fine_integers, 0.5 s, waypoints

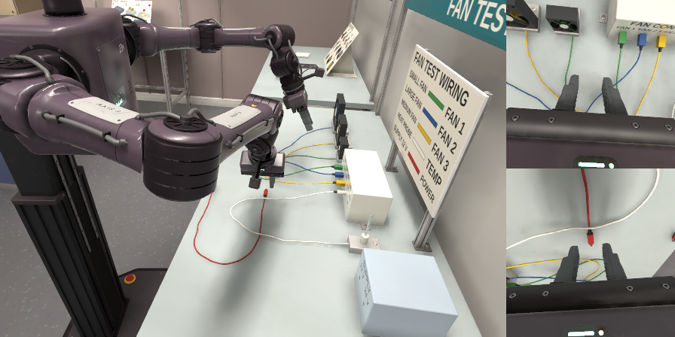R 476 9 72, 9 40 -91, -99 16 -3, 32. L 630 219 156, 44 -8 -89, -17 -98 0, 32. Base. Camera 418 -706 587, 3 84 -55, 100 -2 2
47639,924,7186,-18086,21057,3583,3196,62952,21895,15642,30052,-2636,7124,3185,0,0,0

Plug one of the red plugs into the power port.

47885,2107,6721,-17643,21604,3756,3196,62897,21817,15695,30052,-2642,7145,3185,-9,-4,0
